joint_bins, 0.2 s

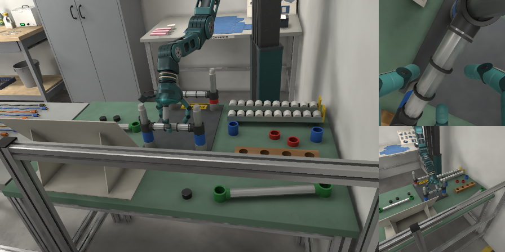R joints -63 40 54 10 -55 164, 334 525 114, 1 1 -100, -25 -97 -1, 68, tips 0 -42 152, 37 21 152, -37 21 152. Torso joints 811. Base. Camera 227 1412 664, 5 -84 -54, -99 2 -11

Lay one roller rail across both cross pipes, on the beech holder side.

128 127 139 127 118 130 115 128 128 128 128 128 128 128 128 128 128 128 128 128
